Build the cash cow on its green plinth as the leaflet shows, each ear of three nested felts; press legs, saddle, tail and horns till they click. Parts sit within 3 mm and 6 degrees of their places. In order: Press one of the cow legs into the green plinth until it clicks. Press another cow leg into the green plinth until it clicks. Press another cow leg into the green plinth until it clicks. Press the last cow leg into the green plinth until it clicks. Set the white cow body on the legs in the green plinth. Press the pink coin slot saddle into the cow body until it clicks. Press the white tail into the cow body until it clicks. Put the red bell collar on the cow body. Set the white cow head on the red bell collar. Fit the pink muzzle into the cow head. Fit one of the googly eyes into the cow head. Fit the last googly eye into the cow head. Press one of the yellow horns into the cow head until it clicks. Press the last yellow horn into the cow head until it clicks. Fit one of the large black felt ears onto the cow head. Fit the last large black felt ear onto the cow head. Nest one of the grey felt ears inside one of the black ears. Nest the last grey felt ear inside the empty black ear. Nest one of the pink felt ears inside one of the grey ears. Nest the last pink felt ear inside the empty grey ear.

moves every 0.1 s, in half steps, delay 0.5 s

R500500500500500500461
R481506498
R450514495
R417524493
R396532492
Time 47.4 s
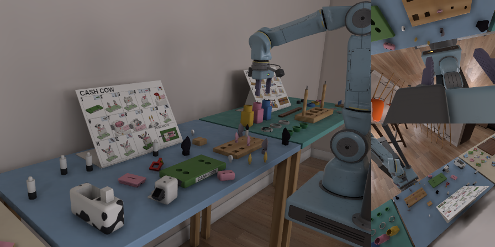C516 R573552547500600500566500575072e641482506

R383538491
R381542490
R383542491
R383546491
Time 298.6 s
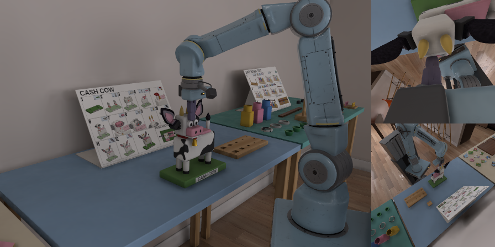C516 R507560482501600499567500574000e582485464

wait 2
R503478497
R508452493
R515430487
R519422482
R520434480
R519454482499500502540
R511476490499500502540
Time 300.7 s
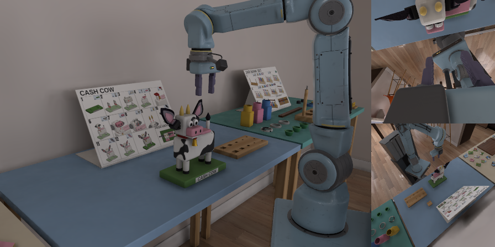C516 R512540477500600499567500574050e590483455

hold
hold
hold
hold
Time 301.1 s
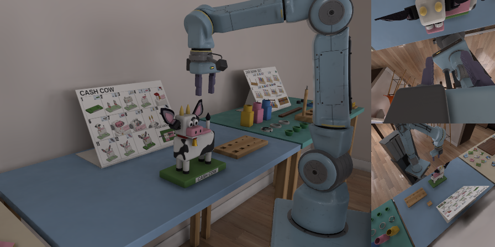C516 R512540477500600499567500574050e590483455

done
